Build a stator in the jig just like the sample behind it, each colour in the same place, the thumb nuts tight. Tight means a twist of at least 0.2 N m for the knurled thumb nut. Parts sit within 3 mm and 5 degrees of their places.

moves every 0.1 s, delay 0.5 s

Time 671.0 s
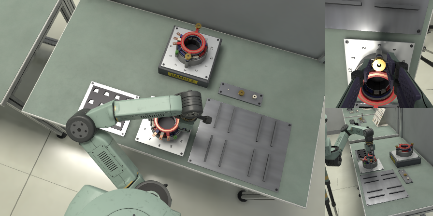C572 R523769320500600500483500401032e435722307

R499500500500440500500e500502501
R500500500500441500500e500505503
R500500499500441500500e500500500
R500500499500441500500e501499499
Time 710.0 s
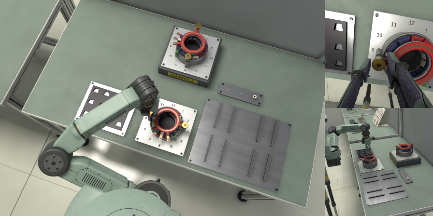C572 R486769333500600500600500493033e414724280

R500500501500443500500e501497499
R500500500500452500500e501496498
R500500500500467500486e501497499
R500500500500493500500
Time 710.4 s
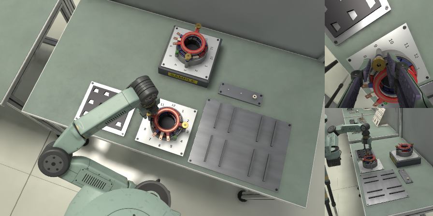C572 R486769332500600500570500572033e414724280

R500500500500518500500
R500500500500541500500
R500500500500555500500e498520513
R500500500500560500500e499514509
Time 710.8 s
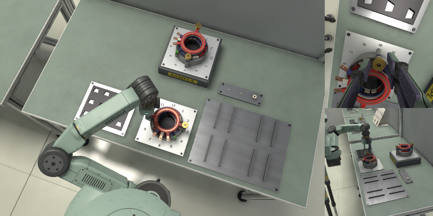C572 R486769332500600500497500600033e414724280

R500500500500562500494e500505503
R500500500500562500500e500499499
R500500500500560500500e500500500
R500500500500561500500e500502502
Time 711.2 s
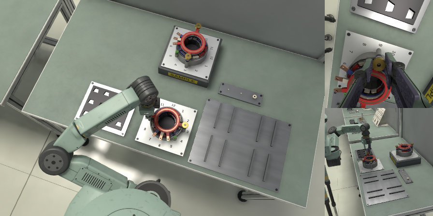C572 R486769332500600500514500599024e413728282

R500500500500563500500e500500500
R500500500500563500500e501495497
R500500500500562500500e501498499
R500500500500562500500e500501501
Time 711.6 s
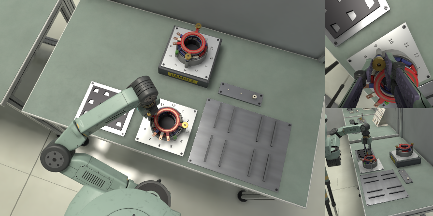C572 R486769332500600500585500553023e413731284

R500500500500562500500e500499500
R500500500500562500500e500499500
R500500500500562500500e500503502
R500500500500561500500e500501501
